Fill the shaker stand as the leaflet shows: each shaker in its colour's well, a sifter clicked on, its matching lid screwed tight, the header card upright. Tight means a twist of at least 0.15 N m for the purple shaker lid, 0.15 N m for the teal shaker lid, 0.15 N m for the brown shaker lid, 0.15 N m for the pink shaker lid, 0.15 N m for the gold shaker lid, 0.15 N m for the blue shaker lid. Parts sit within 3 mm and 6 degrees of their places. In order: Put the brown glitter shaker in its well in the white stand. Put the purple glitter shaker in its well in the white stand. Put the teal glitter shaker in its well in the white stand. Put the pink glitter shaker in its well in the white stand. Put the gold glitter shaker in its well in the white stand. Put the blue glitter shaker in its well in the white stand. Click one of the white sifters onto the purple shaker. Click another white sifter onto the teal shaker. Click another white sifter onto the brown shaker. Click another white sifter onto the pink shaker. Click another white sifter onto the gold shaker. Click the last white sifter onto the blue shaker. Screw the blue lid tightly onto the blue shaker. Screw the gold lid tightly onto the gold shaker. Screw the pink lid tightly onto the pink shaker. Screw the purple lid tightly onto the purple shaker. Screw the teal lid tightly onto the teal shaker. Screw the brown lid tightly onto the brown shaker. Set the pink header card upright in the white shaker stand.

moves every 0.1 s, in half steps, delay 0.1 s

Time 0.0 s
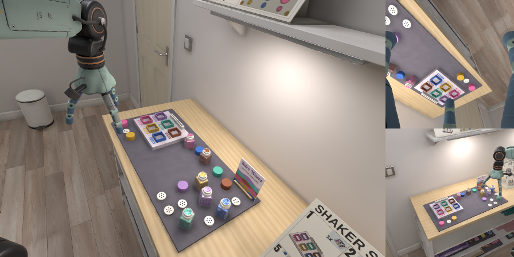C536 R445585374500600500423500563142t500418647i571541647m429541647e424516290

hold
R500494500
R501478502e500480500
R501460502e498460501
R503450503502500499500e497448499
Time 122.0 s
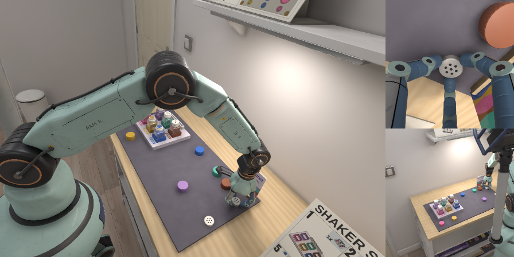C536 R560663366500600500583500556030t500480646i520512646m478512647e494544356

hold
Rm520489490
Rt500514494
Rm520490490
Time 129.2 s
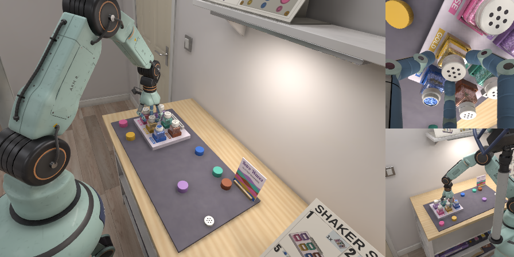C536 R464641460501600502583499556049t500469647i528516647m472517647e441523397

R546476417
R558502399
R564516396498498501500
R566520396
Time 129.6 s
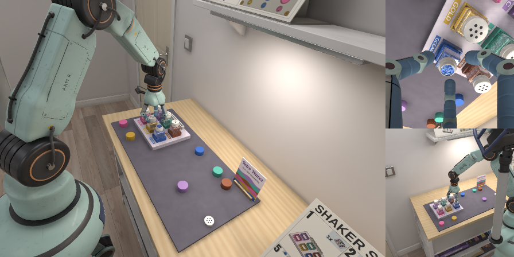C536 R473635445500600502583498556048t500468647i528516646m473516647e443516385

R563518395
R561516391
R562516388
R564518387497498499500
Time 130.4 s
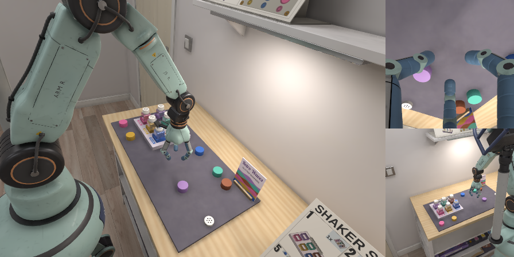C536 R502643398500600502582499557048t500468647i528516646m473516647e456513367

R567514389
R566516387
R565520385
R568522386497498499500
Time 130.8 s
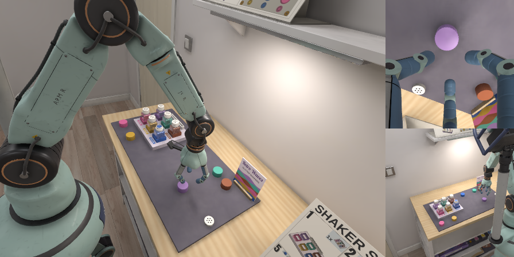C536 R516647374499600502581500558048t500468647i528516646m473516647e465516358

R570522385
R558526403
R540532428
R522524459
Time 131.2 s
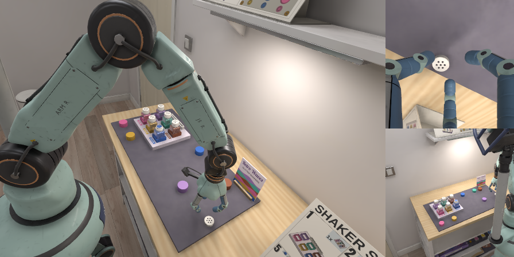C536 R530652350499600501581500559048t500468647i528516646m473516647e476522348

R509510485
hold
hold
R500520500
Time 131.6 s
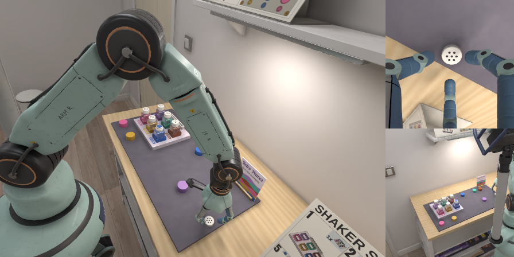C536 R533655344499600501581500559048t500468647i528516646m473516647e479524345

R501540502
R502544504
R502538504499500498500
R499522503
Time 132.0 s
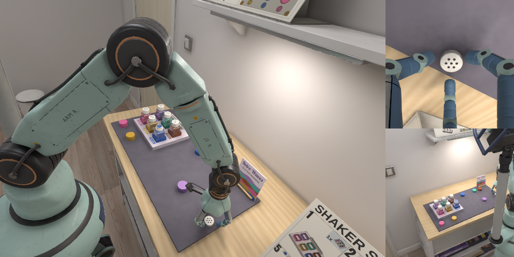C536 R533661345499600501581500559048t500468647i528516646m473516647e483528346

R499508503
hold
Ri500500501m499500501
Rt500505500i497498501m503498501
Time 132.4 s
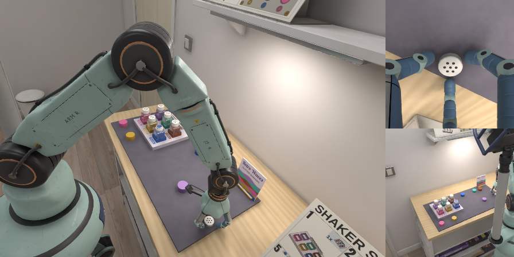C536 R533663345500600500581500559047t500468646i528516646m473516646e484529346

R498508501
Ri496498500m504498500
Rt500505500i495498500m505498500
Rt500505500i495498500
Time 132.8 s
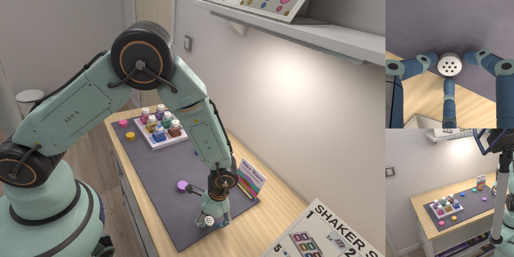C536 R533663345501600500581499559043t500473647i527515647m473515647e484529346

Rt500505500
Rt500505500i494498500m506498500
Rt500505500
Rt500505500i494497499m507497499
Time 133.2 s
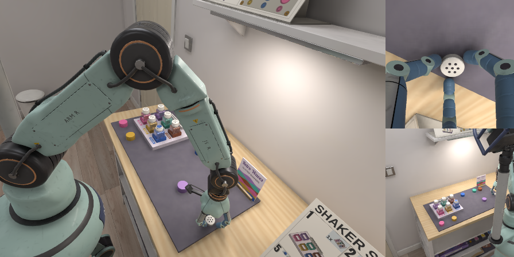C536 R533663345501600501581499559039t500479647i527514647m473514648e483529346

Rt500505500i498500499
Rt500505500m508497499
Rt500505500m507497499
Rt500505500
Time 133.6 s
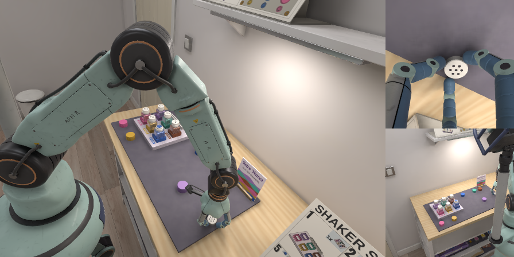C536 R534663345501600500581499559033t500485647i526514647m474514647e483529346

Rt500505500
Rt500505500m506497499
Rt500506500m502499499
Rt500506499
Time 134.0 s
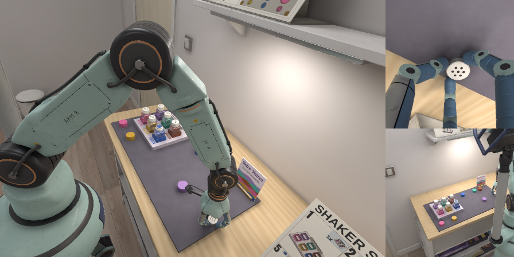C536 R533663345501600500581499559029t500490647i525514647m476514647e483529346

Rt500503498i496498499m504497498
Rt500508495i489494496m512493495
Rt500513492i481489492m519489492
Rt500514492i480490491m520489491
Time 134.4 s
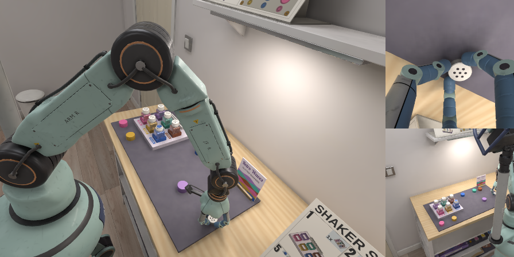C536 R533663345500600500581500559021t500495645i523512645m479511645e484529346

Ri483491492m515492492
Rt500507497i491495496m510494495
Rt500494506i505503506m496502505
hold
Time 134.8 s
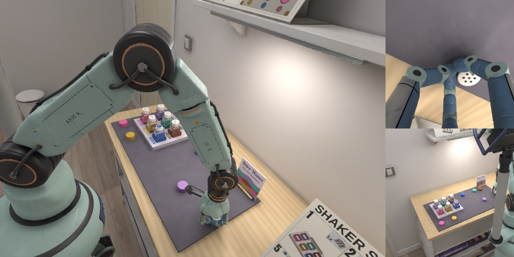C536 R533664345500600500581500559002t500502642i511506642m489506642e484530346

R500502500i502502504m498501504
Ri499500502m501500502
Rt500496502i498500502m502500502
Ri497500501m502499501
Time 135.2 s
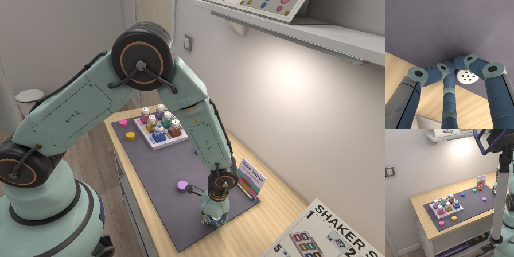C536 R533663345500600500581500559003t500499645i513506646m488506646e484529346

Ri496499501m503499501
Rm504499500
Ri495499500m505498500
Ri494498499m506498499
Rm506498499
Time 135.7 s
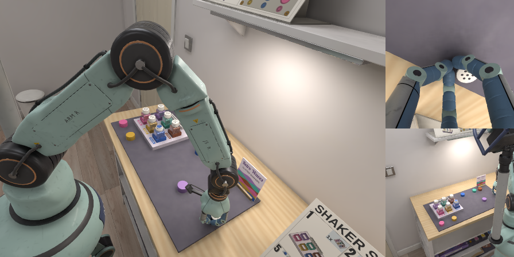C536 R533663345501600501581499559003t500496647i512505647m489505647e484529346

Ri493498499m507498499
Ri493498499m507498499
Ri493498499
Rt500506497i490496495m510495495
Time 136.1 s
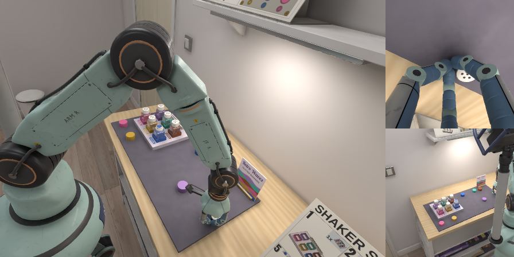C536 R534663345501600500581499559002t500495647i510504648m490504648e483529346

Rt500512493i482492489m518491489
Rt500517489i477488483m524488483
Rt500516490
Ri479488485
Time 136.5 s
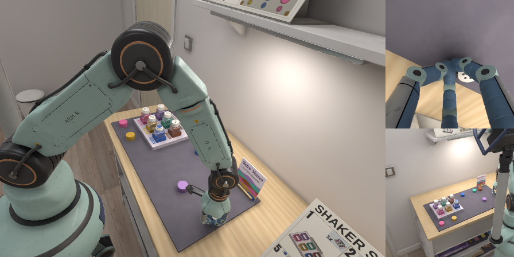C536 R534663345501600500581499559000t500497646i507504647m493504647e484529346

hold
hold
hold
hold
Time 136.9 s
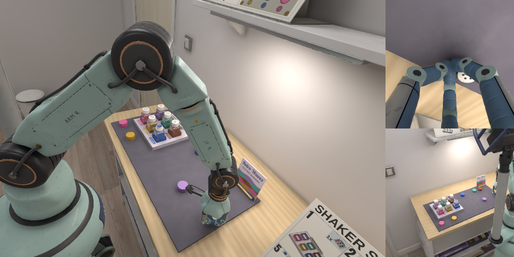C536 R534663345501600500581499559000t500497646i507504647m493504647e484529346

hold
hold
R494496502
R497484503
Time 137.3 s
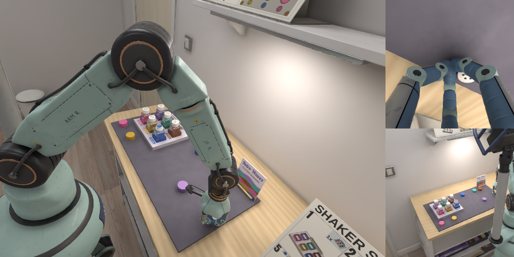C536 R534663345501600500581499559000t500497646i507505647m493504647e484529346

R502472504501500502500
R503470501
R500480500
R500494500
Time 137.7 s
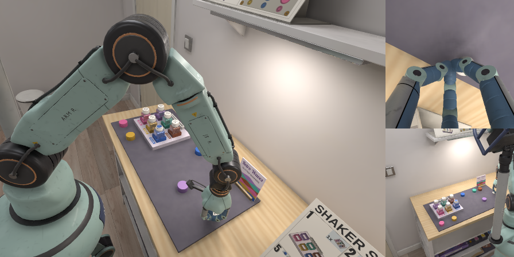C536 R534658346500600500581500559000t500497646i507505647m493505647e481526346

hold
hold
R512496508500498500500i480488485m521488485
R522490517500496500500t500505495i489493491m511493491
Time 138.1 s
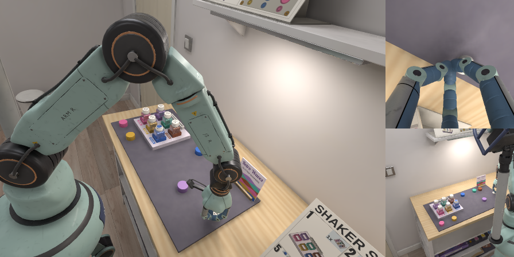C536 R534657346499600500581500559000t500497646i507505647m493505647e481526346

R529488523498496501500t500485500i507503498m493503498
R526490522498496501500t500473502i519511500m481511500
R517494515t500478501i520512501m480512501
Rt500484501
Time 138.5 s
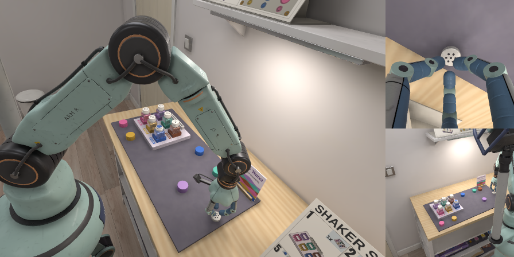C536 R539655350499600500579501561024t500478647i517510645m483510646e482527348

hold
Rt500496500
R500504500
R499518498
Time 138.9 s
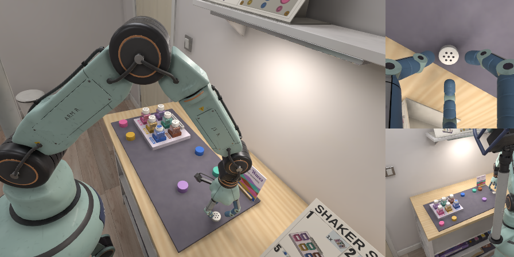C536 R540655351499600500579501561048t500468647i528516646m472516646e482527348

R499534498501500497500
R497540499
R498536501
R498522501
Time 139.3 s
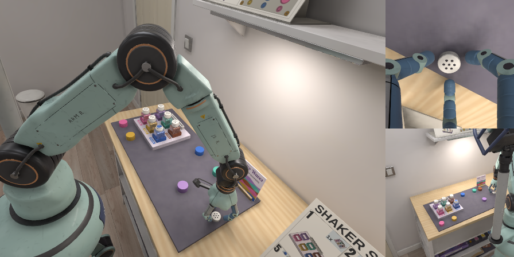C536 R539662350500600500579500561048t500468646i528516646m472516646e485530348

R498508501
hold
hold
Ri500500501m501500501
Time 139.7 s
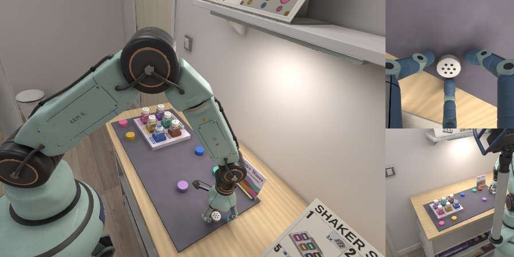C536 R539663351500600500579500561048t500468646i528516646m472516646e486532349

Rt500504500i497498500m504498500
hold
Rt500504500i496497500m505498500
Rt500504500i496498500m505498500
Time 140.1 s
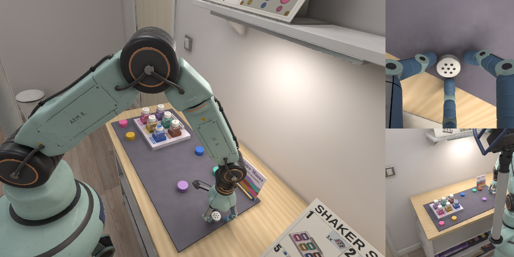C536 R539663351501600500579499561044t500471646i526515646m473515647e486532349

Rt500504500i496498500
Rt500504500i496498500m501500499
Rt500504500i496498500m501500499
Rt500504500i496498500
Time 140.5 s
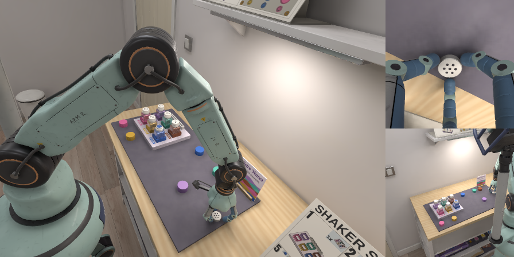C536 R539663350501600500579499561037t500476646i521512646m473515647e486532349

Rt500504500i496497500m500500501
Rt500504500i496497500
Rt500504500i496497500
Rt500499500i495497500
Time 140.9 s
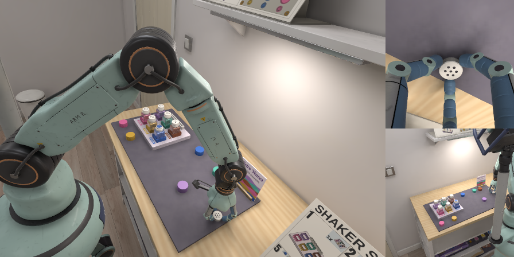C536 R539663351501600500579499561032t500481647i519512647m474515647e486532349

Rt500499500i495496500
Rt500504499i495496498m506497498
Rt500511496i487492493m514492494
Rt500516493i480488488m521488490
Rt500516492i479488488m521487490
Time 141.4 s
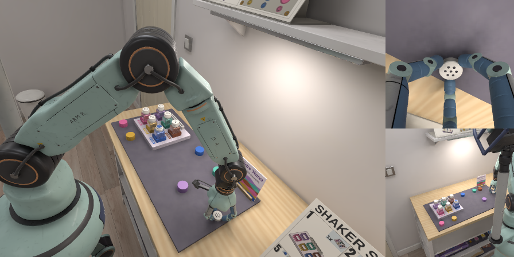C536 R539663351500600501579499561029t500482646i518511647m475515647e486532349

hold
Ri480491489
hold
hold
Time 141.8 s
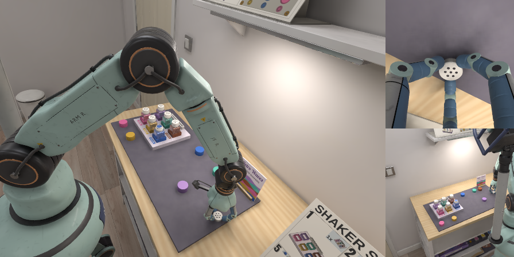C536 R539663351501600500579499561027t500483646i517509646m476515646e486532349

hold
R487480516
R472460537
R455456566
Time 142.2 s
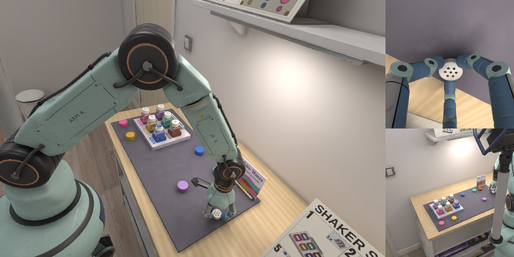C536 R538660353501600500579499561027t500483646i516510646m475514646e484530349

R443462588
R437468599
R437472599
R438472597i481492490
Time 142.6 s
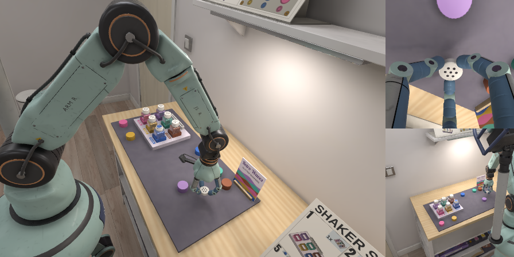C536 R525652372501600500579499561027t500483646i516510646m475514646e474522358

R437470595
R433472594
R431474597
R431474597
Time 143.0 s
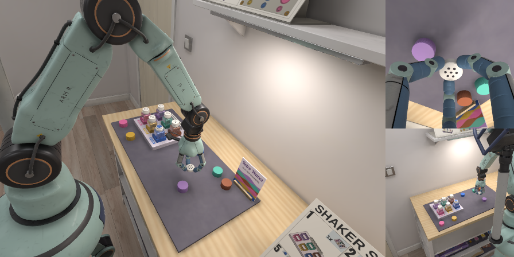C536 R511646392501600500579499561027t500484646i516510646m474513646e463516366

R433474596
R433474601
R431474606m522489490
R433474605
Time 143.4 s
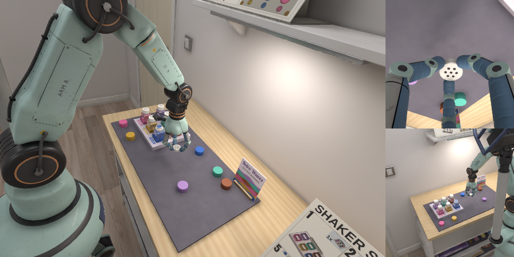C536 R496641414501600500579499561027t500484646i516510646m474513646e454514373

R434474603
R434476598
R436480593
R447498576i480492490m523490490
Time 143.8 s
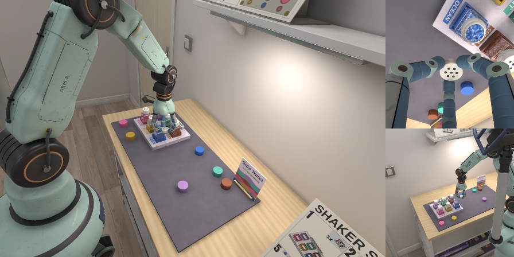C536 R481635435501600500579499561027t500484646i516510646m474514646e447514380

R461512557
R480512530
R493506509
hold
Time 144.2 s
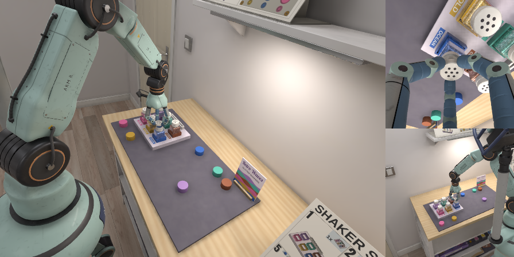C536 R474636445501600500579500561027t500484645i517510646m475515646e444517387

hold
R500500500502498499500
R501502497506498493500i479493489
R501506493512500487500
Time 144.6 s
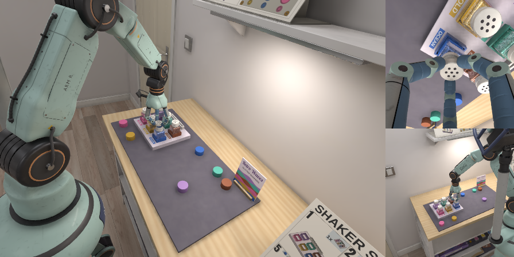C536 R474637445501600501579498562027t500484645i517510646m475515646e444517387

R500508489513500484500
R498508490513500484500
R500508494513500484500
R501510497510500487500
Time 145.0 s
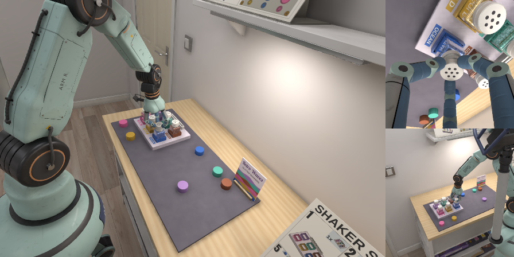C536 R474638444513599511578483561027t500485645i517511646m475515647e441514383

R503506501506500493500
R509502505500500500500
R510504504491500510500
R509506505482500520500
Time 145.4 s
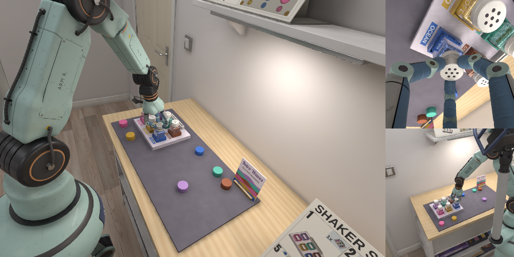C536 R475639444516598513577480561027t500485645i517511646m475515647e441513383

R504508505483500522500
R502510504489500515500
R500512500495500509500t500512494i479494490m524489489
R500500500500500500500
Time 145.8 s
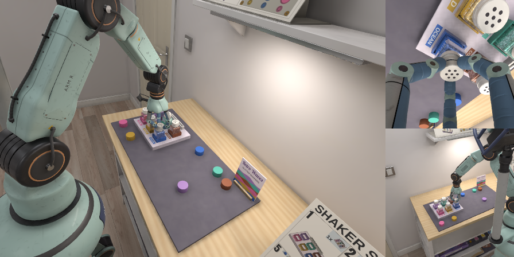C536 R476640445503600503579495562026t500486645i516511646m474515647e445517387

R498498501500500500500
R498502501
hold
hold
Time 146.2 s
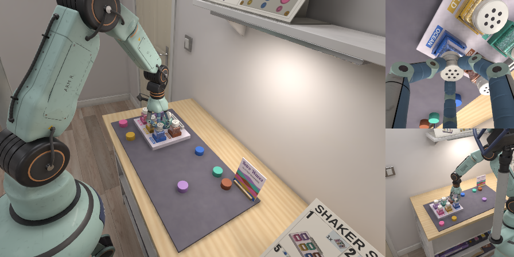C536 R476640445503600503579496562027t500486644i516512646m474516647e445517387

Rt499510495
hold
R500494500495500504500m525489488
R503484501492500507500
R503484503493500505500
hold
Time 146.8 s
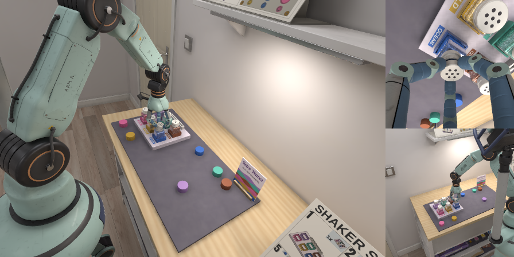C536 R476638445500600500579500562027t500486644i516512646m474516647e445517387

R498498501
hold
hold
R498502501496500495500
